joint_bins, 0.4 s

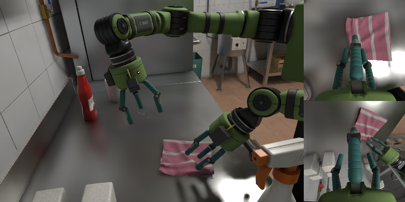R joints 101 56 -97 66 -71 98 -73, 513 -374 167, -11 23 -97, -99 8 13, 82. L joints 80 -3 -97 84 59 -48 61, 471 -232 51, 29 -56 -77, -64 -72 28, 40. Torso joints 721. Camera 888 3 476, -65 -60 -46, -65 76 -7

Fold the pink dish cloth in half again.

128 128 128 128 128 128 128 205 138 101 126 98 156 90 109 89 128
